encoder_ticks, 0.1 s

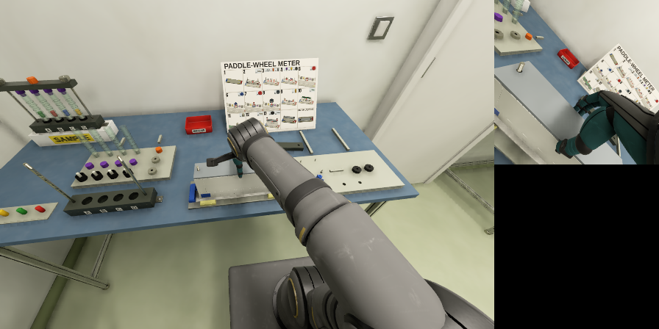R joints 4 -23 24 121 -5 45 24, 391 129 123, 0 0 -100, 100 1 0, 53, tips 13 5 105, 20 71 105, 5 71 105. Torso joints 408. Base. Head -7 47. Camera 18 150 530, 68 -8 -73, -12 -99 0
2089,1790,2320,3426,1991,2559,2317,53,13,5,105,20,71,105,5,71,105,408,0,0,2048,1970,2584

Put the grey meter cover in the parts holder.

2088,1789,2317,3417,1992,2568,2313,38,14,26,103,19,60,104,5,60,103,408,0,0,2048,1971,2584
